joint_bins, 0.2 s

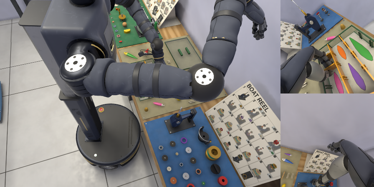R joints 101 16 -73 85 -115 97 -115, 592 -9 1304, 0 0 -100, 100 0 0, 96, tips 15 -12 123, 21 106 124, 4 106 125, -13 107 122, -28 104 102. L joints 24 51 -70 106 61 -32 -28, 355 133 802, 1 -3 -100, -31 95 -4, 11, tips 14 -34 125, 24 -60 125, 6 -60 125, -10 -42 58, -22 -41 52. Torso joints 817. Base. Camera 225 -563 1764, 2 53 -85, 100 1 3

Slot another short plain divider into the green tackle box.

128 128 128 128 128 128 128 255 128 128 128 128 128 128 128 128 128 128 128 128 128 128 128 128 128 128 128 128 128 128 33 128 128 128 128 128 128 128 128 128 128 127 129 128 129 129 128 128 128 128
